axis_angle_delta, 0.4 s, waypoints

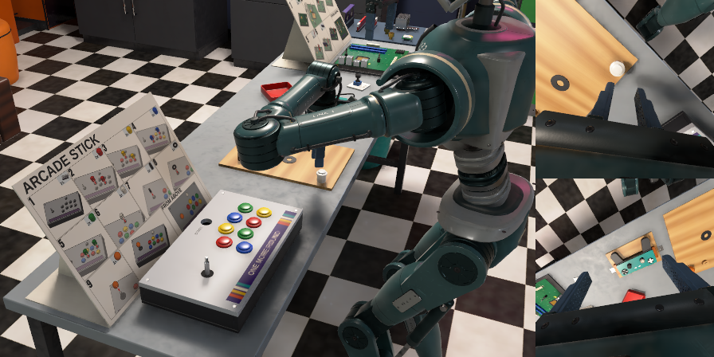R 353 -222 1147, 0 0 -100, 0 100 0, 110. L 306 152 936, 0 1 -100, -67 75 1, 33. Base. Camera -300 1214 1629, 49 -69 -53, -81 -58 1

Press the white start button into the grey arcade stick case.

right position: 0.0 0.0 0.0
left position: 0.0 -2.6 -1.9; rotation: -0.98 -0.17 -0.10 0.4
base: 0.0 0.0 0.0
